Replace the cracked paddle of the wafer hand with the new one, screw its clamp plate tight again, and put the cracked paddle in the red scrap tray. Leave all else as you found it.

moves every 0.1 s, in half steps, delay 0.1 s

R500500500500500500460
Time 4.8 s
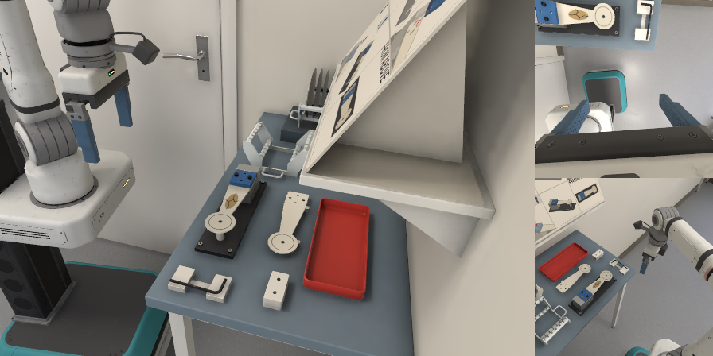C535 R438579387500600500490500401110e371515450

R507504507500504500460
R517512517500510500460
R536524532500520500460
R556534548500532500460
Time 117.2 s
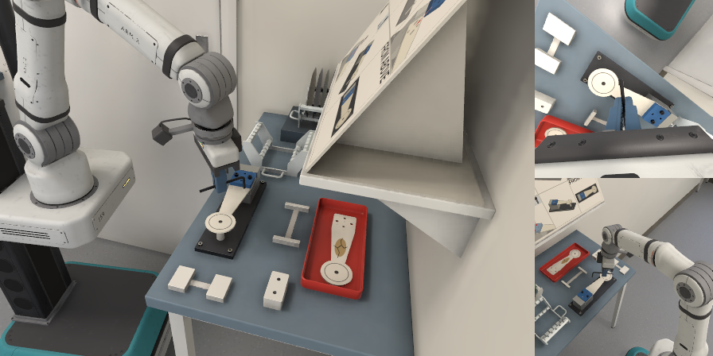C535 R479611398504598517457486589004e402523432

R481522404530540506500
R482536423527538509500
R486548434527538512500
R487554441526538513500
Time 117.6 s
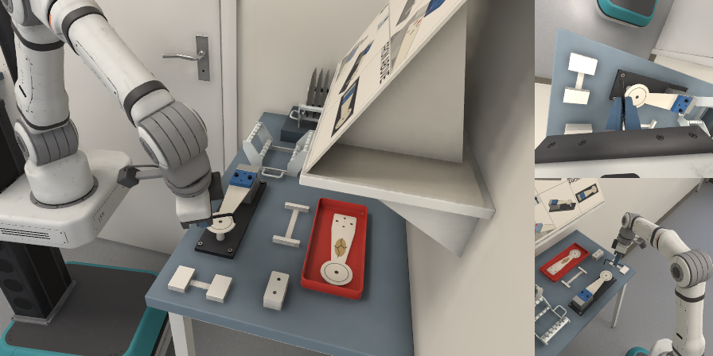C535 R476615378508593537484464592004e407530416

R490558446524538515500
R492550456522532512500
R493538466516524509500
R494522480510514507500
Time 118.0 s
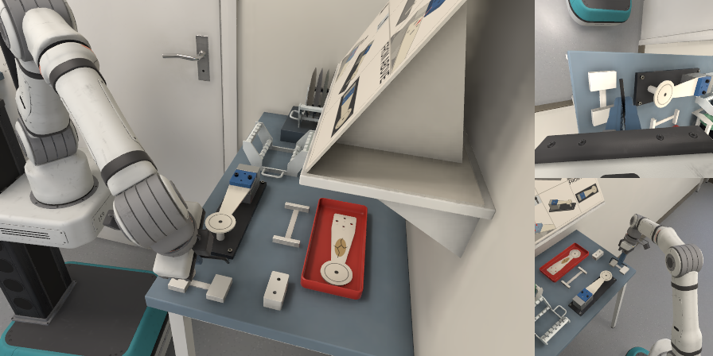C535 R474625367510586551511448585004e412540402

R497510492
hold
hold
hold
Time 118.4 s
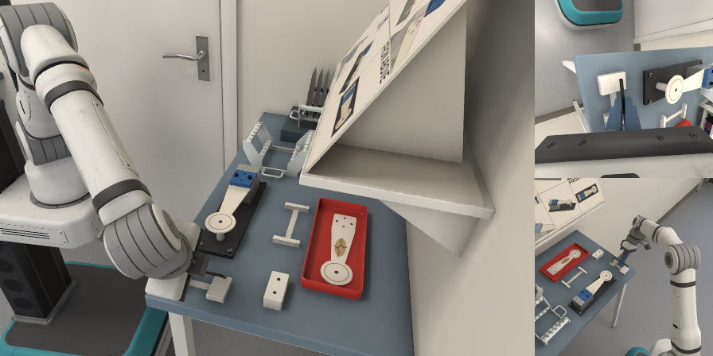C535 R473628364511584554518445582004e413543398

hold
R501502501500500500509
R501504501
R500508503501502499500
R500508500500502500500
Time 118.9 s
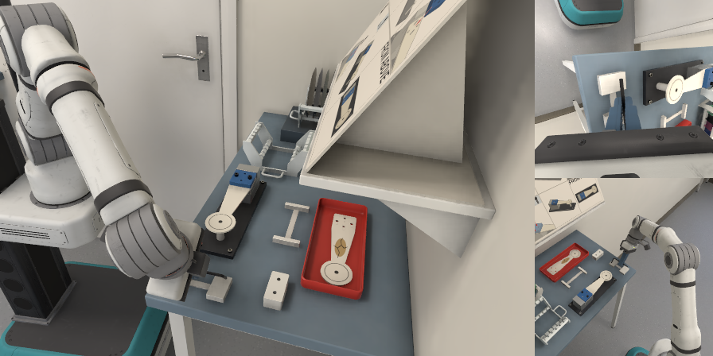C535 R473629365511584554518445582004e413543398

R498508496490500502500
R498508490480500503500
R498508490475500506500
R497510489473500508509
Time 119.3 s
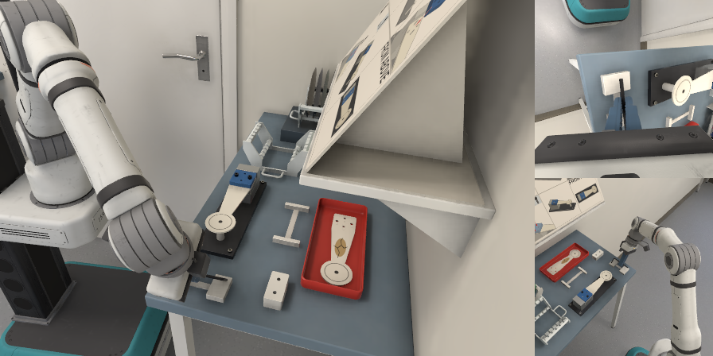C535 R473631364511588547519452586005e412542399

R497512489473500508500
R497512492472500506500
R497512492473500505500
R498510493473500505500
